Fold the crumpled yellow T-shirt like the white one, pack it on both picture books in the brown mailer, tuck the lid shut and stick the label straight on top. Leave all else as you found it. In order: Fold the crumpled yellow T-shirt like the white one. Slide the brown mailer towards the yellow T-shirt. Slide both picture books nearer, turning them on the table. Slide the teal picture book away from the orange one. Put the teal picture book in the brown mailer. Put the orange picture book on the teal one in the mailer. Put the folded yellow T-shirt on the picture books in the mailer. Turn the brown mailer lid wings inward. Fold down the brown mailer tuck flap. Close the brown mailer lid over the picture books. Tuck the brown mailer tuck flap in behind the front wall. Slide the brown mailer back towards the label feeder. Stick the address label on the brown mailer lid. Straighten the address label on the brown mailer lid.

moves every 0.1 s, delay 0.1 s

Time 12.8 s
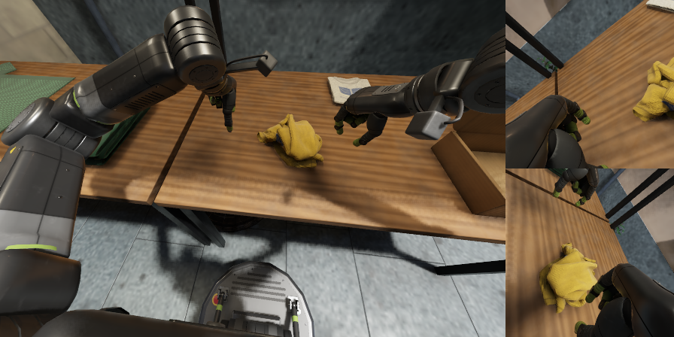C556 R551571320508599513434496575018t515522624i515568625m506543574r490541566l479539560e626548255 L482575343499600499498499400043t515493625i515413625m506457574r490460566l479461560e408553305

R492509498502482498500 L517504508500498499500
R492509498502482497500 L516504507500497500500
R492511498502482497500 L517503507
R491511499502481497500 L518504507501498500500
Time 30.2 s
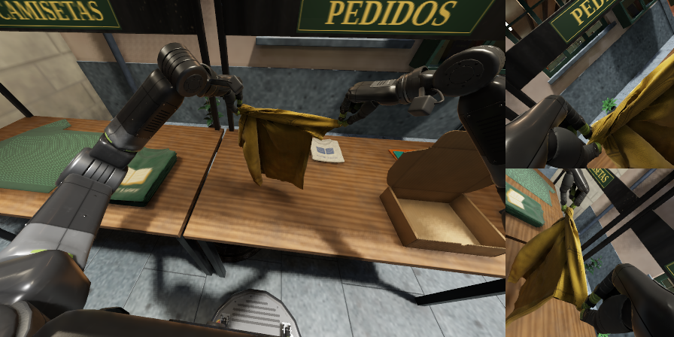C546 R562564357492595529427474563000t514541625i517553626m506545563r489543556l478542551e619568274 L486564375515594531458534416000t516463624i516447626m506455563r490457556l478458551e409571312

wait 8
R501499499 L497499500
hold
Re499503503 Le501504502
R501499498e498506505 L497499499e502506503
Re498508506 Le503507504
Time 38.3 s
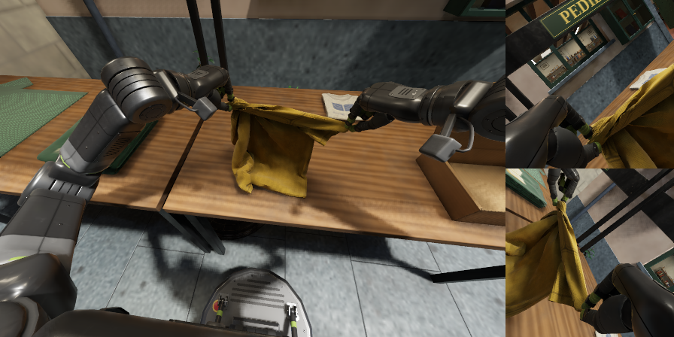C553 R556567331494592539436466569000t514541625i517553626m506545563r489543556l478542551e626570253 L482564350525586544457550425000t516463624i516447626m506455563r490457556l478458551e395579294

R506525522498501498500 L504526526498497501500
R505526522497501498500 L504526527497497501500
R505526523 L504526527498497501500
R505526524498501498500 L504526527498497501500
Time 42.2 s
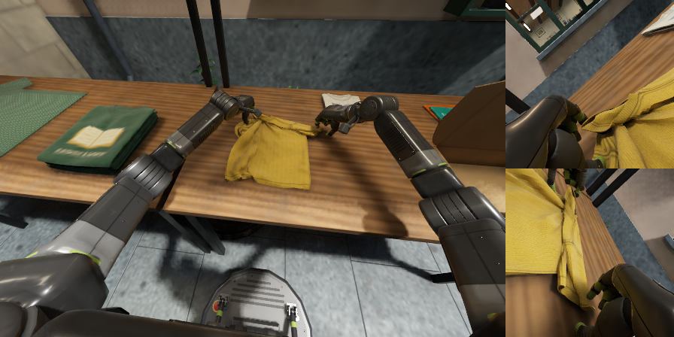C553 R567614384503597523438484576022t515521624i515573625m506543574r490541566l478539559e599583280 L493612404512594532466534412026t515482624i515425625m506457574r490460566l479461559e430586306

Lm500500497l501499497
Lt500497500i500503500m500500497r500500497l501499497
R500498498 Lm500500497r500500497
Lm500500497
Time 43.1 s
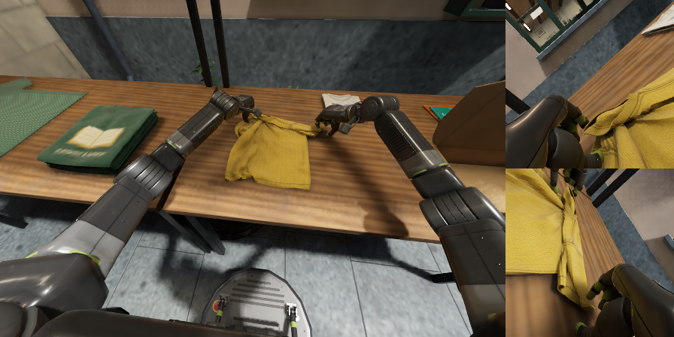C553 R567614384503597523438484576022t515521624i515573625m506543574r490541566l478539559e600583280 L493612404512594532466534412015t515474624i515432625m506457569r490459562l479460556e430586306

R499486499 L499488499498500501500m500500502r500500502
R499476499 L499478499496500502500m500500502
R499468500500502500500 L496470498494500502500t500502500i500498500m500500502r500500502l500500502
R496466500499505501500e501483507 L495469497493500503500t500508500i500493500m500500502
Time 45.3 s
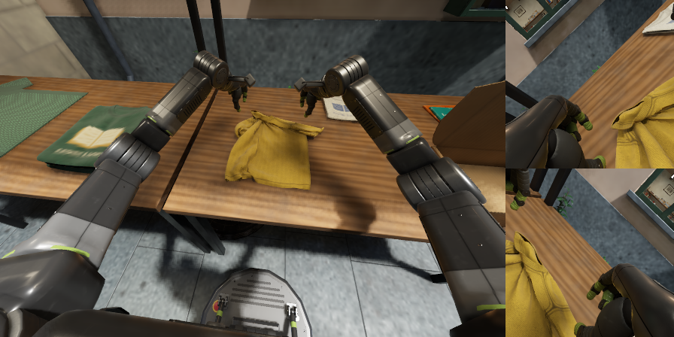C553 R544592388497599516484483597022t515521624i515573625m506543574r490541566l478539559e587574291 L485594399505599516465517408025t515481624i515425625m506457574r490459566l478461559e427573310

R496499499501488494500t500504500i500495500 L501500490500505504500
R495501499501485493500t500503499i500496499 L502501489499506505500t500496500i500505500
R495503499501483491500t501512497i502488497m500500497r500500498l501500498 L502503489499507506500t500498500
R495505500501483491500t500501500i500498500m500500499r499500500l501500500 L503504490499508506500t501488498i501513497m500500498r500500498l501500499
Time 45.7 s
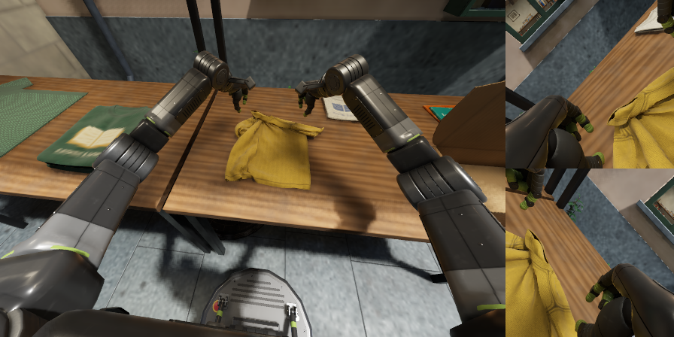C553 R543593388502599517470484594015t515525624i515568625m506543574r490541566l478539559e587573292 L485594397502599516459515410017t515476624i516430625m506457574r490459566l478461559e426573310

R496506500501483491500t500506499i500493499m500500499r500500499l500500499 L503505491499508506500t500501500i500501500m500499500r499500500l500500501
R496507500501483492500t499495502i498506502m500500502r500500501l500500501 L503506493499507506500t501492498i501509498m500500499r500500499l500500499
R496508500501482492500i499504501 L504507494499507506500t499504501i499494501m500500502r500500501l500500501
R496510500501482491500 L504508495499507506500m500500501
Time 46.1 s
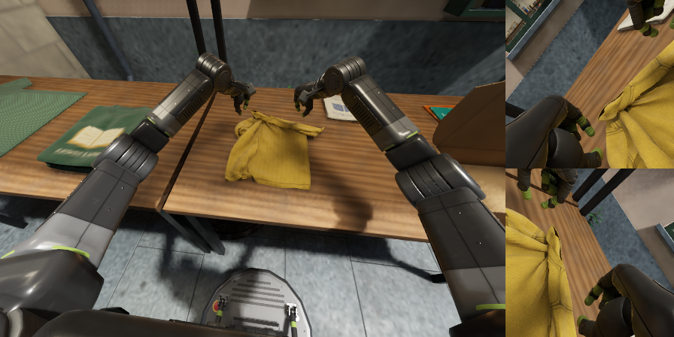C553 R542595388509598519448488585007t515531623i516562624m506543573r490541565l479539558e586572293 L486596393496599514450510414009t516471623i516437625m506456573r490459565l478461559e426573310

R497511500501483491500 L505510496499508506500
R498512500501483491500 L505511497499508506500
R499513500501483492500 L505511498499507506500
R499514500501483492500 L504512499499507506500
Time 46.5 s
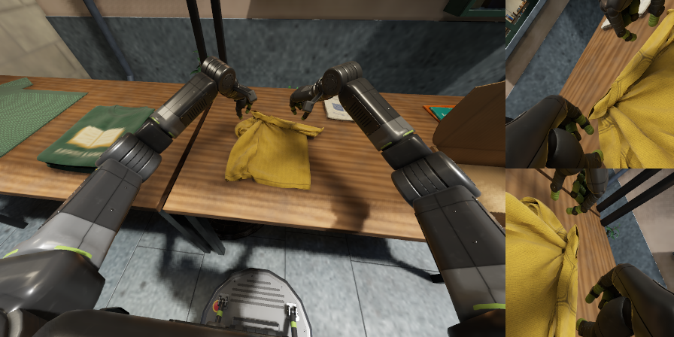C553 R541600389516596523429495571013t515527624i515567626m506544574r490541566l479539559e584572293 L488601392489598514441505420013t515473624i515433625m506457574r490459566l479461560e428573310

R500516500500487493500 L504514500500505505500
R500519500500491495500 L504518500500504503500
R500522500 L504521501
R500522500 L504522503
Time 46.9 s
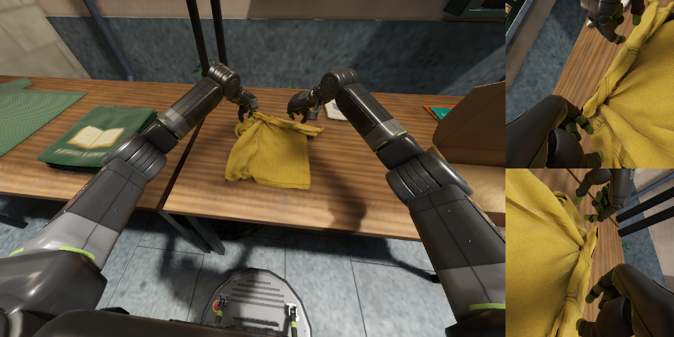C553 R541606390520594527418501557013t515527624i515567626m506544574r490541566l479539559e582573294 L489606392484598514435500424013t515473624i515433625m506457574r490459566l479461560e430574310

R500518501 L503519503
R500513500 L503514503
R500507499 L501507501
hold
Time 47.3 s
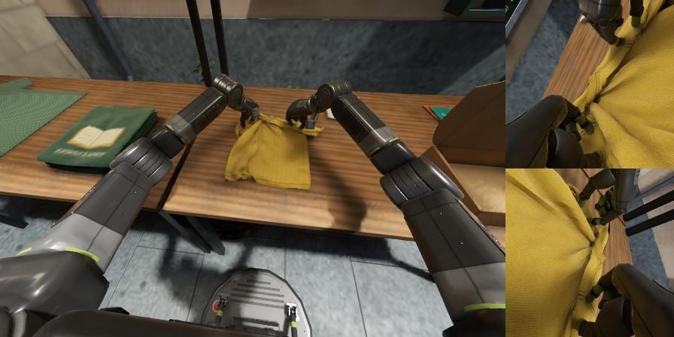C553 R541614390520594527417502556013t515527625i515567626m506544574r490541566l479539559e581576293 L490614394484598514434500425013t515473624i515433625m506457574r490459566l479461560e433577310

hold
R500499499500499500500
R500499499
hold
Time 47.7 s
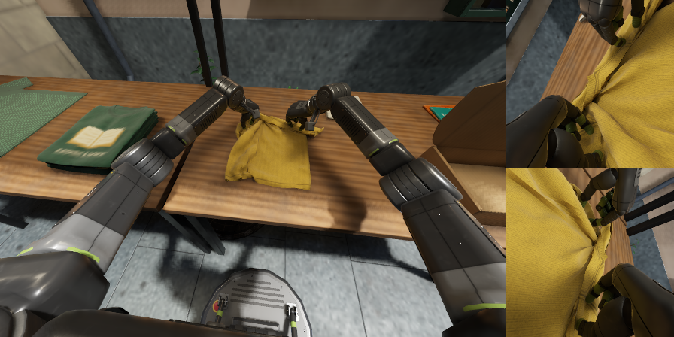C553 R541614390520594527417502555013t515527624i515567626m506544574r490541566l479539559e581577293 L491615394484598514434500425013t515473624i515433625m506457574r490459566l479461560e433577310

Ri500501500 Lt501501500
Rt500506500i500494500 Lt501495500i500503500
Lt500495500
Rt500506500 Li500503500
Rt500505500i501493500 Lt500496500i500504500
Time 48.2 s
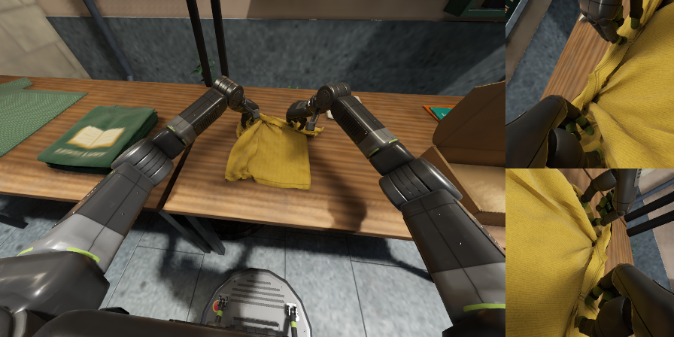C553 R541614390520594527417502555006t515531625i515562626m506544574r490541566l479539559e581577293 L491615394484598514434500424009t515470624i515435625m506457574r490459566l479461560e433577310

Rt500505500i501494500 Lt500496500
Rt500505500i501494500 Lt500496500i500504500
Rt500505500i501493500 Lt500496500i500504500
Rt500505500i501494499 Lt500496500i500504500
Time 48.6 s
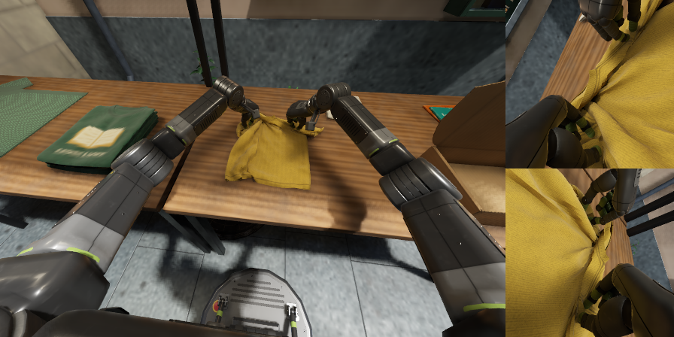C553 R541614390520594527417502555000t515537625i516556626m506544574r490541566l479539559e581577293 L491615394484598514434500424003t515466624i516439625m506457574r490459566l479461560e433577310

Rt500505500i501493499 Lt500496500i500504500
Rt500507500i501494499 L500499499t500495500i500504500
Rt500508499 Lt500495500i500505500
Rt501508499i501494498 Lt500495500i500505500
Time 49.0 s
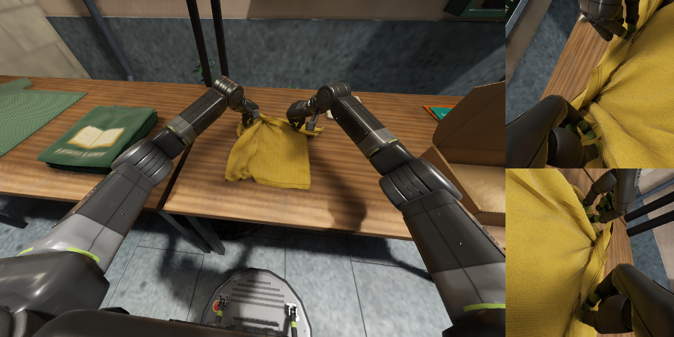C553 R541614390520594527417502555000t514539626i517552626m506544574r490541566l479539559e581577293 L490615394484598514434500424000t515462625i516443626m506457574r490459566l479461560e433577310

Rt501508497i501494498m500500499 Lt500494500i501506500
Rt502514496i502488496m500500497r500500497l500500498 Lt500493499i501507499
Rt502518494i502485494 Lt500492499i501508498
Rm500500497l501500497 Lt501495498i501505498
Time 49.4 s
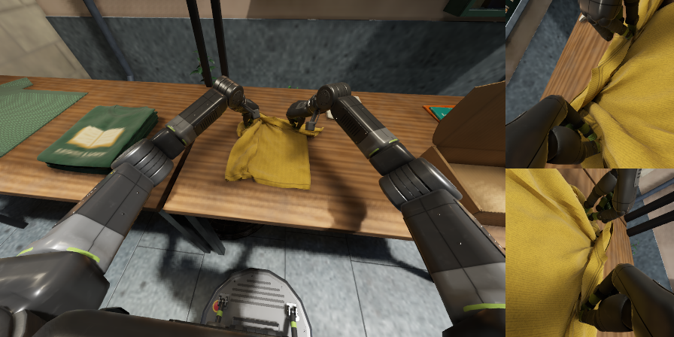C553 R541614390520594527417502555000t515539626i518550625m506544573r490541564l479539558e581577293 L491615394484598514434500424000t514461626i516445627m506457574r490459566l479461560e433577310

Rt502518495i502487495m500500497r500500497 Lt501489496i502510497m500500499r500500499l500500499
Rt504527490i504478489m500500497l501501498 Lt502479492i504520492m500500497r500500497l500500498
Rt507538482i507468481m500500497r500500497l500500498 Lt504469486i506531485l501500497
Rm500500497r500500497l500500498 Lt505463482i508535481m500500497r500500497
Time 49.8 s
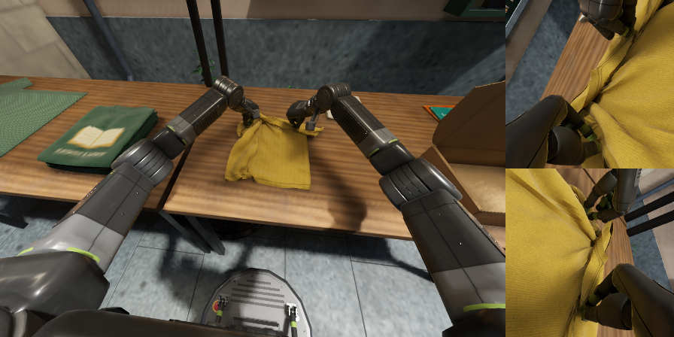C553 R541614390520594527417502555000t511542625i517549625m506544569r490541561l479540555e581577293 L491615394484598514434500424000t514461626i516446626m506456572r490459564l478461558e433577310

Rm500500497l500500498 Lm500500497r500500497l501499497
Rt511533484m500500497r500501497l500501498 Lm500500497
Rm500500497l500501498 Lm500500497r500500497l500500498
Rt511528485i505478485m500500497 Lm500500497r500500497l500500498
Rr499501499l500501499 Lm500500497l500500498
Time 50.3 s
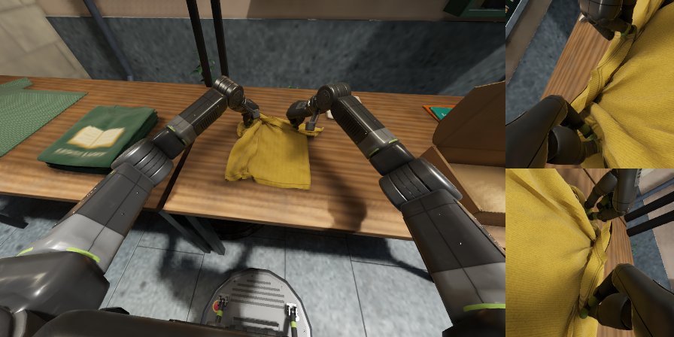C553 R541614390520594527417502555000t508551622i519539621m506547567r491541558l479540553e581577293 L491615394484598514434500425000t514460625i516446626m506456568r490459561l479460555e433577310

Rr499501499l500501499 Lm500500497r500499497l500499498
Lm500500497l500499498
Rt510527486r500501499 Lm500499498r499499498
R500496498e502496501 L499496499m500499498r499499499l500499499
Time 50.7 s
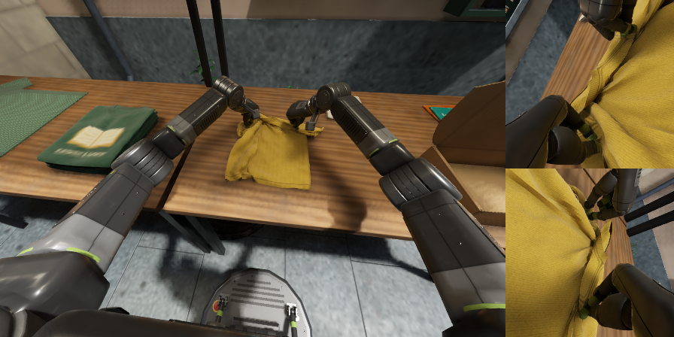C553 R541614390520594527417502555000t508553622i519539621m506547566r490542556l478542551e581577293 L491615394484598514434500425000t514460625i516446626m506456565r491459557l479459552e433577310

R501492497 L498492498l500499499
R502485496 L496485497r500498499
R502479494 L495479495
R501476493 L494476494
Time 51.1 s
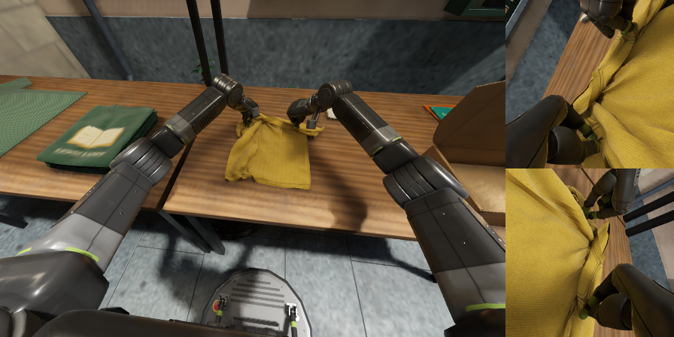C553 R541612389520594527417502555000t508552622i519538621m506547566r490543556l478542551e582575293 L490612394483598514434500424000t514460625i516446626m506455563r490458556l478458551e432577310

R501478493 L495478494
R501483495 L495483495
R501487496t507491503i498512505m501497500r500499503l501499502 L497487496
R500492498m501496503r500498506l501498505 L498491497
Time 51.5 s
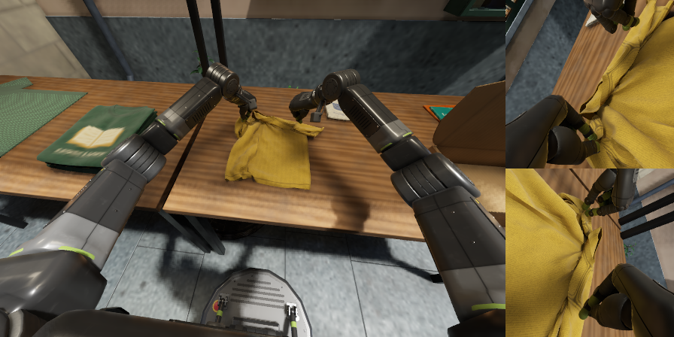C553 R542604388520594527417501555000t508552622i519538620m506547566r490543556l478542551e585573293 L488605392484598514434500424000t514460625i516446626m506455563r490457556l478458551e429574310

R500495498m500497505r500498507l501498506
Rm500498506r500499506l500499505 L499498499
Rl500499503
Rm500500503r500500502l500500502
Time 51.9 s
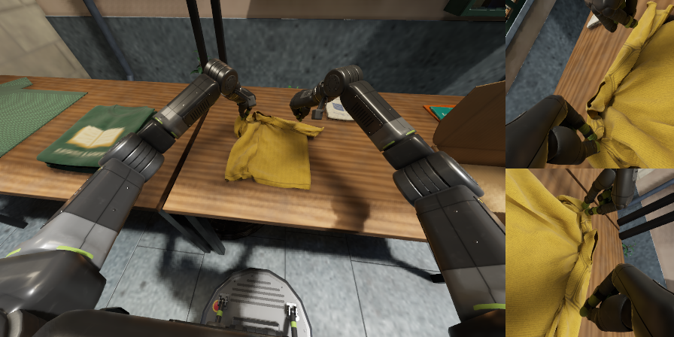C553 R542602387520594527417502555000t507548623i518543623m506544571r490540563l479539557e585572293 L487603392484598514434500424000t514460625i516446626m506455563r490457556l478458551e429573310

Rm500500502r500500502
Rl500500501
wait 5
R500499499500501500500
R500499499500504501500t507493502i498510503
R499499500500507502500t507485503i498518504m500500501
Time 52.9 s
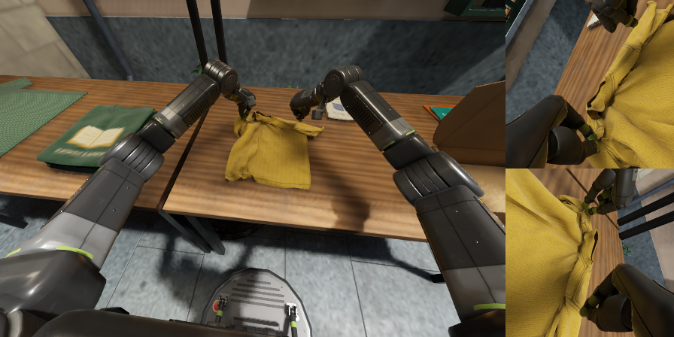C553 R542602387520594527417502555000t507548623i518543623m506543573r490540566l478539559e585572293 L487603392484598514434500424000t514460625i516446626m506455563r490457556l478458551e429574310

R499499500499512503500t505477502i497525503
R499499501498515504500t506481502i498522502
R499499500498518505500t505484500i498516499
R499499501498518505500i499509499
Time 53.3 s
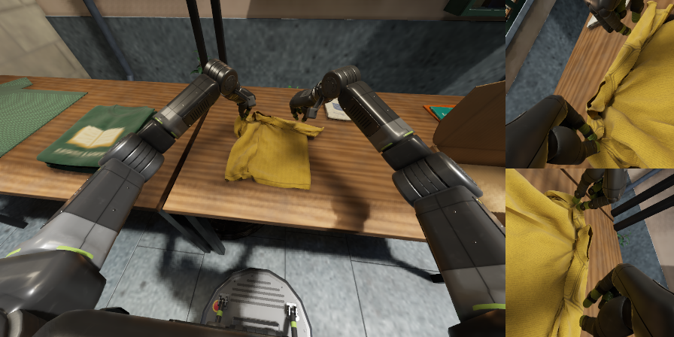C553 R542603387520595523425500566008t512530625i516562626m506543574r490540566l478539559e585572293 L487603392484598514434500424000t514460625i516446626m506455563r490457556l478458551e429573310

R499499501499518505500
R499499501499518505500
R499500501499518505500
R500500501498518505500
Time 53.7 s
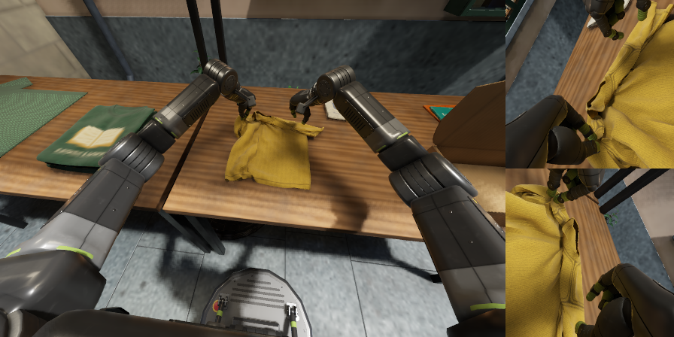C553 R541603388518597516443497582019t515523624i515571625m506543574r490540566l478539559e584573293 L487603392484598514434500424000t514460625i516446626m506455563r490457556l478458551e429573310

R499500501498518505500
R500500501498518505500
R499500502498518505500e492497504
R500501502498518505500e492497504 Le500496501
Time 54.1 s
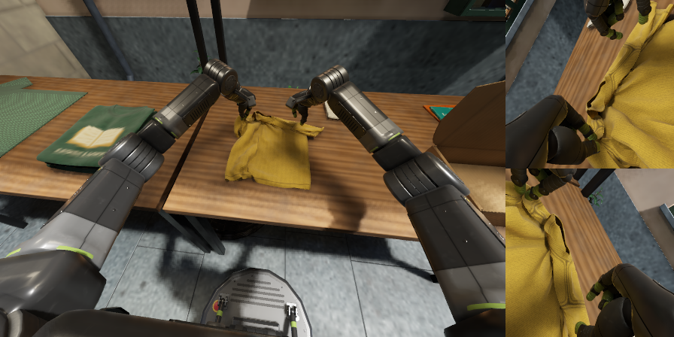C553 R541603388514598510464496593020t515522624i515571625m506543574r490540566l478539559e581574294 L487603392484598514434500424000t514460625i516446626m506455563r490457556l478458551e429573310

R500500502499518505500
R500501501499518505500
R501501501498518505500
R500502501498518505500
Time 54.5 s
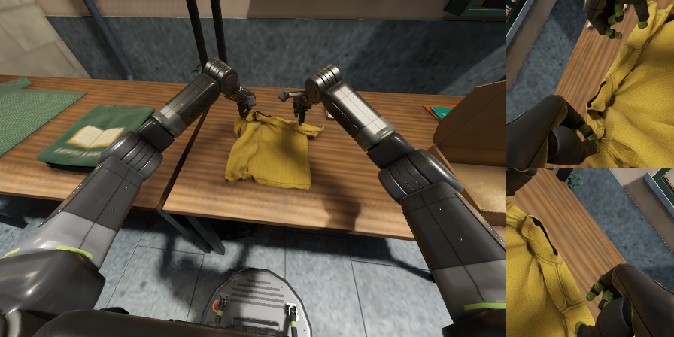C553 R541604389509599505487496599020t515522624i515571625m506543574r490540566l478539559e578573295 L487603392484598514434500424000t514460625i516446626m506455563r490457556l478458551e428572310

R500502502498518505500
R501503502498518504500
R501504502499516504500
R501506502499513503500
